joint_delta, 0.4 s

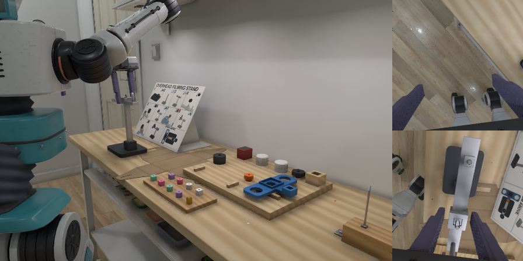R joints -45 141 49 102 124 -88 12, 409 -256 223, -17 -12 -98, 56 -83 0, 48. L joints 90 17 -64 78 84 -115 59, 508 92 246, 0 0 -100, 0 -100 0, 128. Torso joints 306. Base. Camera -729 -469 359, 97 -5 -23, -6 -100 -1

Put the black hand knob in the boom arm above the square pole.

R539479503506513466490500 L500500500502500499502500 B500500500
